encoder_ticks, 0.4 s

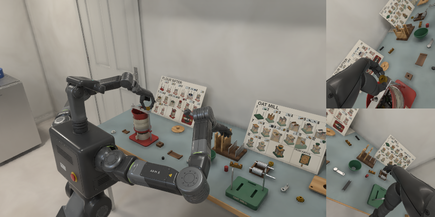R joints 119 78 -91 110 -97 78 -147, 460 -380 272, 0 0 -100, 100 0 0, 96, tips 13 -27 114, 21 122 114, 4 122 115, -13 123 111, -29 119 91. L joints 106 46 -83 102 81 -72 33, 530 154 260, 2 1 -100, -90 43 -1, 19, tips 15 -29 124, 24 -64 125, 6 -63 125, -10 -42 56, -22 -42 51. Torso joints 265. Base. Camera -407 -965 991, 61 64 -46, 70 -71 -6
3400,2934,1008,3299,946,2939,372,96,13,-27,114,21,122,114,4,122,115,-13,123,111,-29,119,91,3257,2577,1103,3208,2970,1228,2419,19,15,-29,124,24,-64,125,6,-63,125,-10,-42,56,-22,-42,51,265,0,0,2048

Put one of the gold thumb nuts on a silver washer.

3400,2934,1008,3299,946,2939,372,96,15,-28,113,21,122,113,4,122,115,-12,122,112,-29,119,91,3254,2579,1102,3212,2966,1231,2422,5,16,-39,122,23,-57,123,6,-58,123,-10,-43,56,-22,-42,51,265,0,0,2048
